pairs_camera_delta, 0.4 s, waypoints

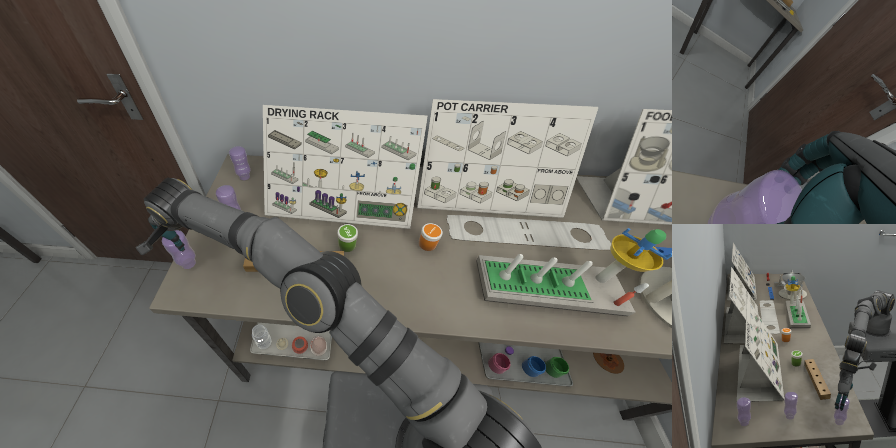R -372 38 708, 0 64 76, -78 -48 40, 41, tips 13 11 105, 18 65 105, 3 65 106. Base. Head 5 50. Camera 679, 0 -64 -77

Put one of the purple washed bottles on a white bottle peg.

position x=+22 y=-36 z=-38 rotation rx=+0.0 ry=+0.8 rz=+0.9 grip=-15 thumb thumb_x=+1 thumb_y=+15 thumb_z=-2 index index_x=+0 index_y=-9 index_z=-1 middle middle_x=+0 middle_y=-5 middle_z=-1 | base forward=+0 left=+0 turn_left=+0.0 | head pan=+0.0 tilt=+0.1
